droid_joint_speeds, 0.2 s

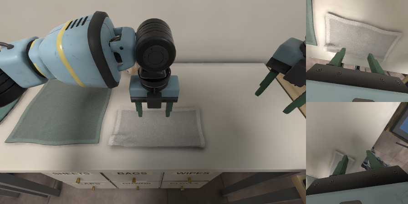R joints 138 62 -93 121 -75 97 -69, 420 -285 1011, 0 0 -100, -78 -62 0, 56. L joints 116 14 -84 101 89 -96 87, 442 -3 925, 0 0 -100, 0 -100 0, 68. Torso joints 382. Base. Head 0 52. Camera 198 0 1278, 62 0 -78, 0 -100 0

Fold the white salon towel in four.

[0.00, 0.00, 0.00, 0.01, 0.00, 0.00, 0.01, 0.49, -0.18, -0.08, -0.13, -0.12, -0.21, 0.14, -0.05, 0.38, 0.000, 0.000, 0.000, 0.00, 0.00, 0.00]
